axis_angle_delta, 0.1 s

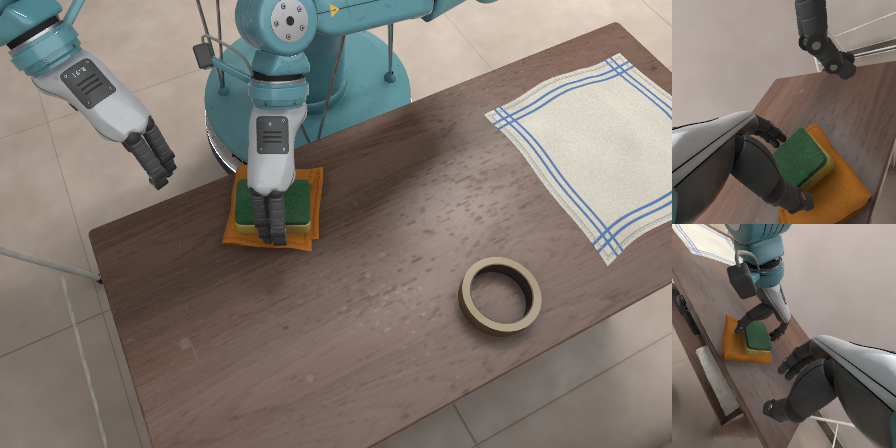R 455 -20 606, 0 0 -100, 41 91 0, 44, tips 15 18 125, 21 76 126, 4 76 125. L 430 125 540, 1 -2 -100, -94 -34 0, 82, tips 15 2 124, 21 -95 126, 4 -95 125. Camera 711 302 1099, -44 -15 -89, -32 95 0

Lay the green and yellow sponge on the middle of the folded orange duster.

right position: 0.0 0.0 0.0; gripper: 4.4; thumb: 0.0 0.0 0.0; index: 0.0 0.0 0.0; middle: 0.0 0.0 0.0
left position: -0.1 0.6 3.1; rotation: -0.01 -0.01 -1.00 1.2; thumb: 0.0 0.0 0.0; index: 0.0 0.0 0.0; middle: 0.0 -0.1 0.0
